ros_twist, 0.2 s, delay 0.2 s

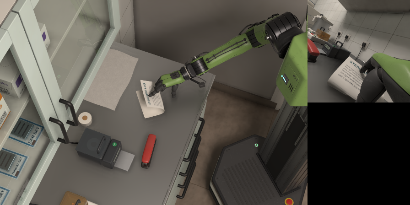R 460 -357 48, 58 7 -81, 82 -11 57, 85, tips 17 -30 115, 15 98 126, 6 44 74, -10 40 66. Camera 927 642 2065, -19 -43 -88, -92 40 0

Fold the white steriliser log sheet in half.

twist: {linear: {x: -0.001, y: 0.000, z: -0.001}, angular: {x: 0.00, y: 0.00, z: 0.00}}
gripper: {position: 0.066}
thumb: {thumb_x: 0.006, thumb_y: 0.063, thumb_z: 0.017}
index: {index_x: 0.003, index_y: -0.039, index_z: 0.001}
middle: {middle_x: 0.000, middle_y: 0.000, middle_z: 0.000}
ring: {ring_x: 0.000, ring_y: 0.000, ring_z: 0.000}
